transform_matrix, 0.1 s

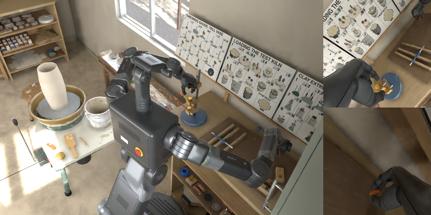R 568 -464 72, -3 -21 -98, 98 -18 0, 9, tips 15 34 124, 24 57 126, 7 58 126, -10 41 58, -21 41 52. L 386 60 319, 2 4 -100, -91 41 0, 15, tips 15 -26 124, 15 -69 125, 6 -43 74, -10 -40 66, -21 -39 59. Base. Camera -604 -685 1315, 53 51 -67, 69 -72 0
right matrix: 0.173 0.984 -0.035 0.568 0.963 -0.176 -0.205 -0.464 -0.208 0.002 -0.978 0.072; gripper: 0.009; thumb: 0.015 0.034 0.124; index: 0.024 0.057 0.126; middle: 0.007 0.058 0.126; ring: -0.010 0.041 0.058; little: -0.021 0.041 0.052
left matrix: -0.409 -0.912 0.017 0.386 -0.911 0.409 0.045 0.060 -0.047 0.003 -0.999 0.319; gripper: 0.015; thumb: 0.015 -0.026 0.124; index: 0.015 -0.069 0.125; middle: 0.006 -0.043 0.074; ring: -0.010 -0.040 0.066; little: -0.021 -0.039 0.059
base: 0.000 0.000 0.000

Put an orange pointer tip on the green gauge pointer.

right matrix: 0.169 0.985 -0.032 0.564 0.964 -0.172 -0.201 -0.458 -0.204 0.003 -0.979 0.071; gripper: 0.000; thumb: 0.016 0.041 0.122; index: 0.023 0.053 0.124; middle: 0.006 0.056 0.124; ring: -0.011 0.042 0.058
left matrix: -0.409 -0.912 0.017 0.386 -0.911 0.409 0.044 0.060 -0.047 0.003 -0.999 0.319; index: 0.015 -0.068 0.125; little: -0.021 -0.039 0.060
